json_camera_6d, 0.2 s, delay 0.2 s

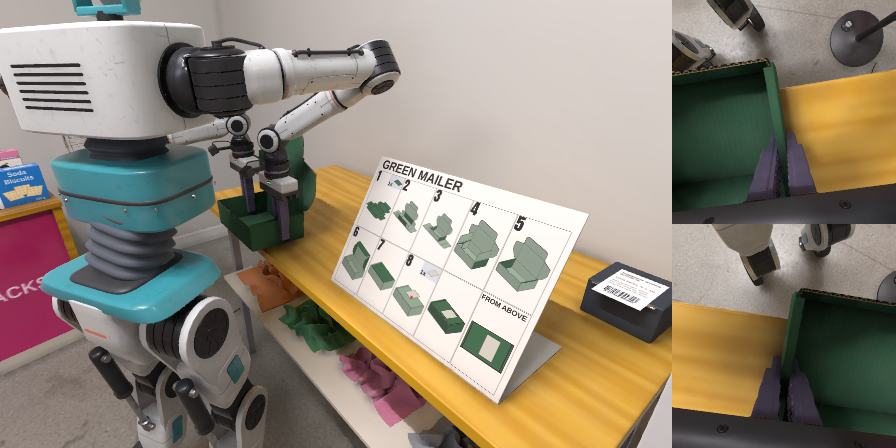R -144 27 1031, 3 91 42, -59 -33 74, 9. L -272 -54 1205, 3 91 42, -57 -33 75, 9. Base. Camera 1264, -3 -91 -42
{"right": {"position": [-0.144, 0.027, 1.031], "rotation": [-0.810, 0.270, -0.520, -0.585, -0.327, 0.742], "gripper": 0.009}, "left": {"position": [-0.272, -0.054, 1.205], "rotation": [-0.819, 0.262, -0.510, -0.573, -0.329, 0.751], "gripper": 0.009}, "base": [0.000, 0.000, 0.000]}

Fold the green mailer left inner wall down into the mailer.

{"right": {"position": [-0.133, 0.019, 1.047], "rotation": [-0.772, 0.279, -0.571, -0.635, -0.310, 0.708], "gripper": 0.006}, "left": {"position": [-0.273, -0.055, 1.216], "rotation": [-0.787, 0.280, -0.550, -0.617, -0.315, 0.722], "gripper": 0.006}, "base": [0.000, 0.000, 0.000]}
